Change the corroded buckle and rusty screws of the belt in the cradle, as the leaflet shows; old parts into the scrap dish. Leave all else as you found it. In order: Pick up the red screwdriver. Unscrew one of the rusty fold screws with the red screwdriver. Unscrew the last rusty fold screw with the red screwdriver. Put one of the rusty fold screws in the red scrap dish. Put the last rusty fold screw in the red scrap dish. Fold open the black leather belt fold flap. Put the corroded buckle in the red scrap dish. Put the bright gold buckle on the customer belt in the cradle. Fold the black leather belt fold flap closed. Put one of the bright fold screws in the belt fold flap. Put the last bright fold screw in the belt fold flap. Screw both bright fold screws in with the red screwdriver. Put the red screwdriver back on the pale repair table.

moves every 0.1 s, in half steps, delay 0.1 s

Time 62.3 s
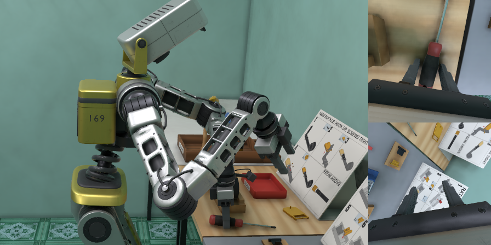C515 R578616585553576537534441573055e505626539 L545683626512599500498500400042e531616698

L500502500500502500487
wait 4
L500502500500500500496
hold
hold
L500480500
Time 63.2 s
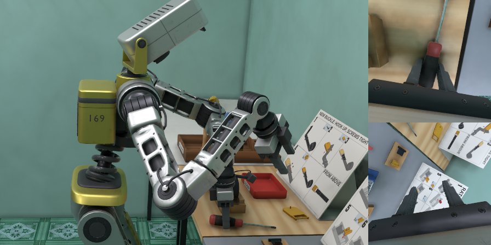C515 R577616585553576537534441573055e505626539 L545683626512599499497500400033e531616697

L501456503500498500500
L506430506497494503500
L512418513492490505500
L525426526481482510500
R501500504 L535444538473472516500
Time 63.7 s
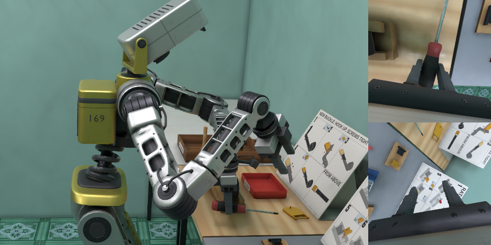C515 R577616585553576537534441573055e505626539 L546669628510599497501497400033e534610701

R496500522 L541454545469468521500
R489498543 L539456546470470523500
R482496566 L539456546472470524500
R477496585 L541456545472470524500
R476496596e551490523 L541456545473470526500
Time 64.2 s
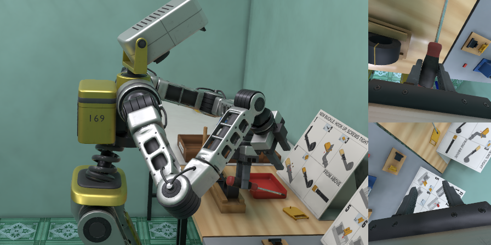C515 R575616594553576537534441573055e508624540 L557655640496596471532474409033e533611723

R475496599e566498541 L541456545475470529500
R476494600e572490543 L541456545476472530500
R475494599e572478547 L541456545476474530500
R475496599e570468547 L537456543478476530500
R475496599e569456551 L534458540481478529500
